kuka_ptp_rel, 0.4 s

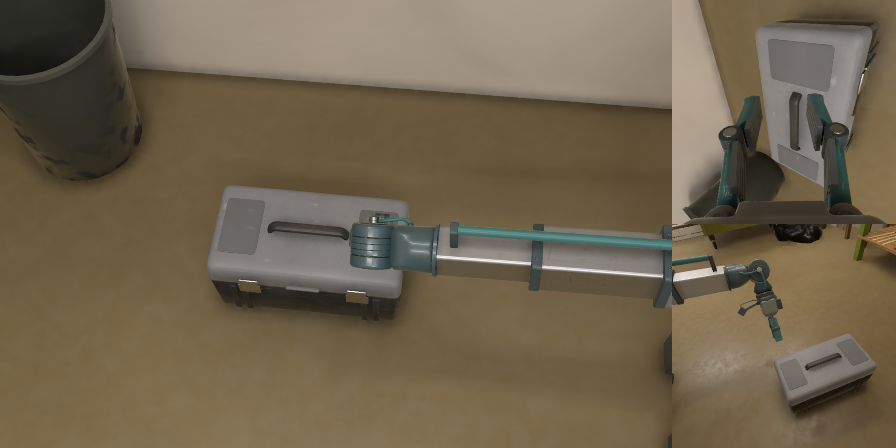R joints 1 86 167 127 -34 -86 2, 801 -140 344, 0 -56 -83, 0 83 -56, 41. Torso joints 99. Camera 706 675 1808, 11 -49 -87, -99 -13 -5

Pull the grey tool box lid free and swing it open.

PTP_REL {A1 -6.80, A2 -6.59, A3 35.3, A4 36.0, A5 -15.48, A6 -3.22, A7 10.31}
GRIP(25.8)
